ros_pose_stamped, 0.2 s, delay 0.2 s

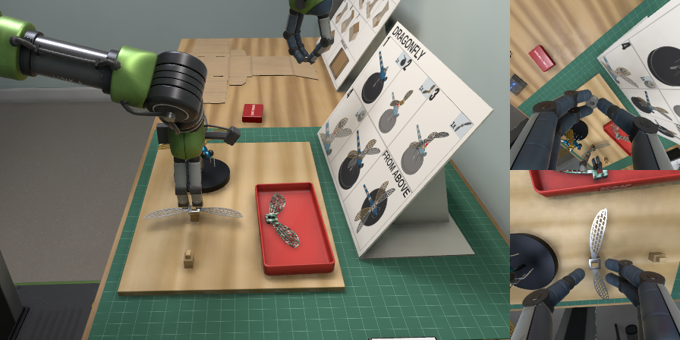R 487 -167 66, 0 -1 -100, 1 -100 1, 28, tips 0 -23 145, 12 22 147, -12 22 147. L 714 103 211, 0 0 -100, 73 -69 0, 5, tips 0 11 144, 12 -13 145, -12 -9 145. Base. Camera 569 -835 544, 3 84 -54, 100 -4 0
right_pose: {position: {x: 0.4871, y: -0.1667, z: 0.0659}, orientation: {x: 1.000, y: 0.004, z: 0.000, w: 0.003}}
right_gripper: {position: 0.0283}
right_thumb: {thumb_x: 0.0000, thumb_y: -0.0232, thumb_z: 0.1454}
right_index: {index_x: 0.0115, index_y: 0.0223, index_z: 0.1467}
right_middle: {middle_x: -0.0115, middle_y: 0.0220, middle_z: 0.1466}
left_pose: {position: {x: 0.7143, y: 0.1030, z: 0.2106}, orientation: {x: -0.919, y: -0.395, z: 0.000, w: 0.001}}
left_gripper: {position: 0.0049}
left_thumb: {thumb_x: 0.0000, thumb_y: 0.0108, thumb_z: 0.1437}
left_index: {index_x: 0.0115, index_y: -0.0131, index_z: 0.1454}
left_middle: {middle_x: -0.0115, middle_y: -0.0093, middle_z: 0.1452}
base: {forward: 0.0000, left: 0.0000, turn_left: 0.000}

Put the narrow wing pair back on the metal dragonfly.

right_pose: {position: {x: 0.4872, y: -0.1675, z: 0.0597}, orientation: {x: 1.000, y: 0.004, z: 0.000, w: 0.003}}
right_gripper: {position: 0.0278}
right_thumb: {thumb_x: 0.0000, thumb_y: -0.0231, thumb_z: 0.1454}
right_index: {index_x: 0.0115, index_y: 0.0222, index_z: 0.1467}
right_middle: {middle_x: -0.0115, middle_y: 0.0219, middle_z: 0.1465}
left_pose: {position: {x: 0.7143, y: 0.1029, z: 0.2106}, orientation: {x: -0.919, y: -0.395, z: 0.000, w: 0.001}}
left_gripper: {position: 0.0005}
left_thumb: {thumb_x: 0.0000, thumb_y: -0.0048, thumb_z: 0.1361}
left_index: {index_x: 0.0115, index_y: 0.0044, index_z: 0.1372}
left_middle: {middle_x: -0.0115, middle_y: -0.0010, middle_z: 0.1419}
